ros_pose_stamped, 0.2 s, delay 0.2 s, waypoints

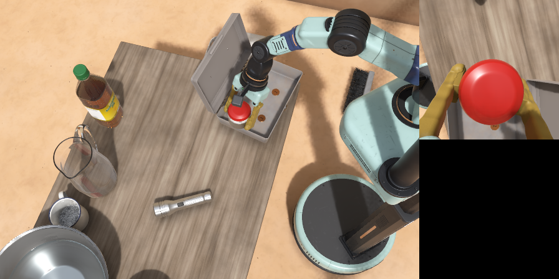R 295 340 1032, -13 40 -91, 96 29 -1, 61. Camera -164 570 2081, 38 -11 -92, -45 -89 -8
pose: {position: {x: 0.2948, y: 0.3401, z: 1.0324}, orientation: {x: -0.582, y: -0.784, z: -0.124, w: 0.177}}
gripper: {position: 0.0610}

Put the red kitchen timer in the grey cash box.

pose: {position: {x: 0.3306, y: 0.2975, z: 1.0717}, orientation: {x: -0.559, y: -0.800, z: -0.124, w: 0.178}}
gripper: {position: 0.0521}
